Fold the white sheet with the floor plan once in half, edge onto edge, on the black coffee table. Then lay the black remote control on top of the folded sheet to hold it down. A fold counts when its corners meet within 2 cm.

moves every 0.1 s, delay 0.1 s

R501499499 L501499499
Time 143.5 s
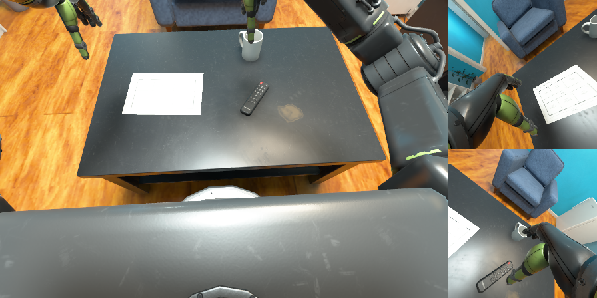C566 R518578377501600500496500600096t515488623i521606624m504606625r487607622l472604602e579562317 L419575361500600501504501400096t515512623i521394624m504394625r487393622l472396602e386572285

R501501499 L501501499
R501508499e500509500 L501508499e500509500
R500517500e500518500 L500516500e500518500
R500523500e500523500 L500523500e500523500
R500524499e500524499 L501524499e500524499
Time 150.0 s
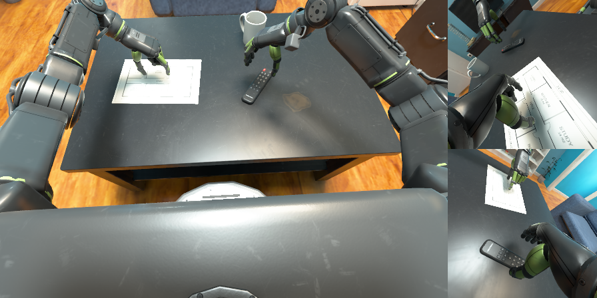C566 R527606369500600500416500554073t515502624i521591625m504591625r488591622l473591609e596576302 L438619377501600500400501501045t515495624i515412625m506457574r490460566l478461560e415572307

L500510497
L500511498
L501511498
L500511499
L500509499
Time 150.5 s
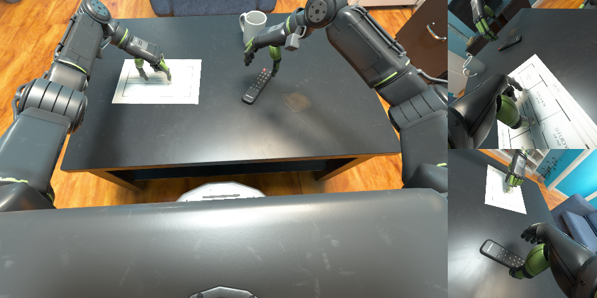C566 R527606369500600500416500554073t515502624i521591625m504591625r488591622l473591609e596576302 L438624376501600500400501501045t515495624i515412625m506457574r490460566l478461560e415575306

L500507499
hold
L499505499
L499504499500500500500
hold
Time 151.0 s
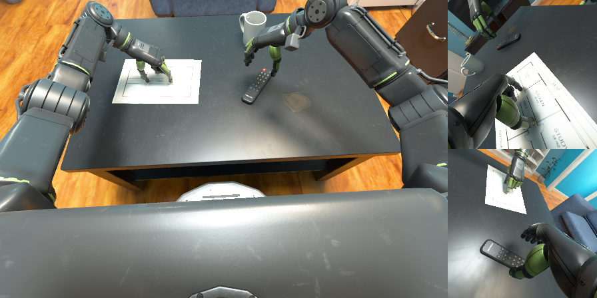C566 R527606369500600500416500554073t515502624i521591625m504591625r488591622l473591609e596576303 L438626376501600500400501501046t516495624i516412625m506457574r490460566l478461560e416575307

L499504498t498498500i499500500
L499503498i499500500
hold
hold
Lt499491500i500506500
Lt500489500
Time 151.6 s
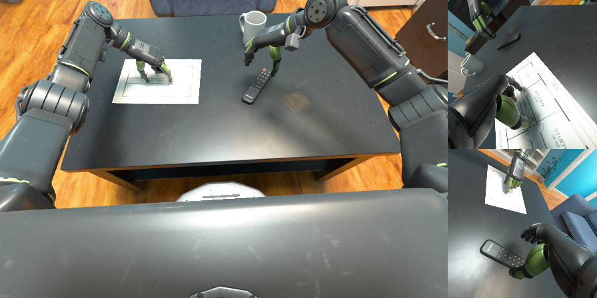C566 R527606369500600500416500554073t515502624i521591625m504591625r488591622l473591609e596576302 L438626376500600501400500501046t515495624i515412625m506457574r490460566l478461560e415576306

hold
Lt500495500i500506500
Lt500496500i500506500
hold
Li500506500
Lt500496500
hold
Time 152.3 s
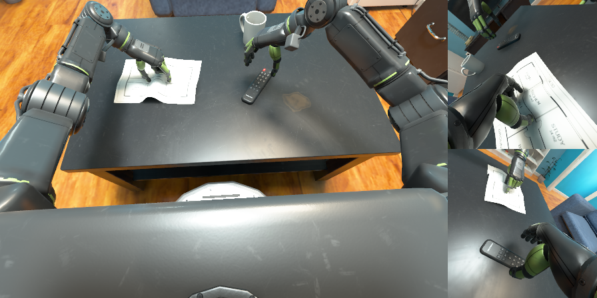C566 R527606369500600500416500554073t515502624i521591625m504591625r488591622l473591609e596576302 L438626376500600501400500501037t515489624i514418625m506457574r490460566l478461560e415576306

L499502499i501501500
Lt501497500i501503500
L500503498t501493500i501508500m500500498r500500498l501500498
Lt501491500i501510500m500500497r500500497
Lm500500497l501500497
Lt501491499i501509499m500500497r500500497
Lt500493499m500500497r500500497l501500498
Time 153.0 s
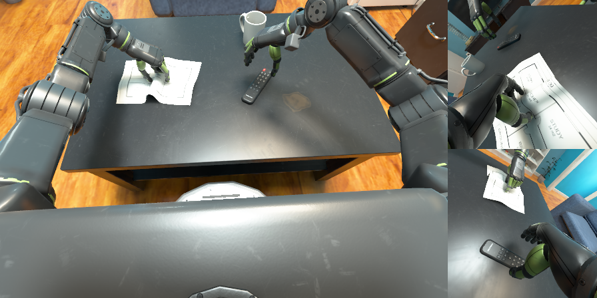C566 R527606369500600500416500554073t515502624i521591625m504591625r488591622l473591609e596576302 L439626376501600501400501501028t515484624i515425625m506457571r490460564l479461557e415576306

Lt500495500i500504500m500500497r500500497l500500498
Li500501500m500500497r500500497l500500498
Lt500498500m500499499r500499498l500499499
Lm500500501r500499500
Lm500500503r500499502l500500501
Ll500501502
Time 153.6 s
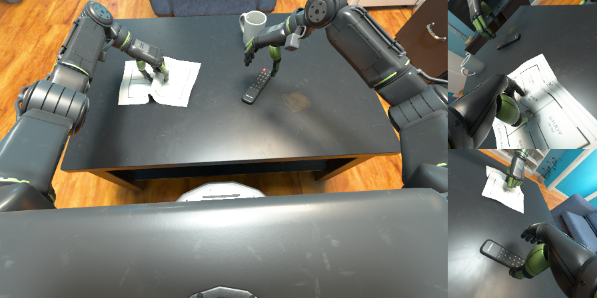C566 R527606369500600500416500554073t515502624i521591625m504591625r488591622l473591609e596576302 L438626376500600501400500501023t515481624i516429625m506456567r490459560l479460554e415576306

Lt500496500i500502500m500500502r500500502l500501502
Lt500491499i500506499m500500499r499500500l501500500
Li500507499m500500497r500500497l501499498
L500502499
L500502499t501493499i501505499m500500497l500500498
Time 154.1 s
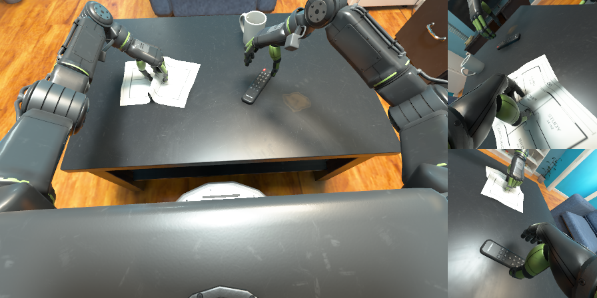C566 R527606369500600500416500554073t515502624i521591625m504591625r488591622l473591609e596576302 L438626376500600501400500501017t515477624i516434624m506457568r490459561l479460555e415576306

Lt501494499m500500497r500499497l500500498
Li500503500
L500502498t500495499i500503500m500499498l500499498
Lt500495500m500499498r499499498
L500503499t500495500i500503500
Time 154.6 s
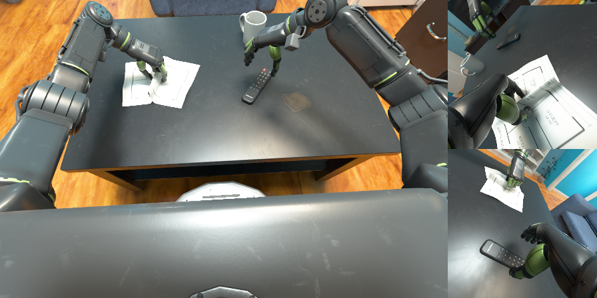C566 R527606369500600500416500554073t515502624i521591625m504591625r488591622l473591609e596576302 L438626376500600501400500501010t515472623i516438624m506456564r490458557l479459552e415576306

Lt500496500m500499499l500499499
Lt500496499i500503499r500499499
L500502498t500495499i500504499
hold
hold
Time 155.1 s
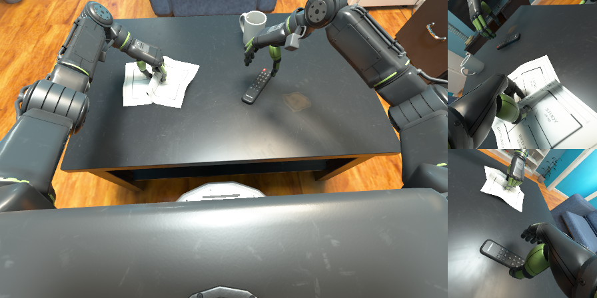C566 R527606369500600500416500554073t515502624i521591625m504591625r488591622l473591609e596576302 L438626376500600501400500501006t515469623i516441623m506455562r490457556l478458551e415576306

L500502499t500496500
Li500502500
L501503499
Lt500496499i500503499
Li500503499
Lt500495499
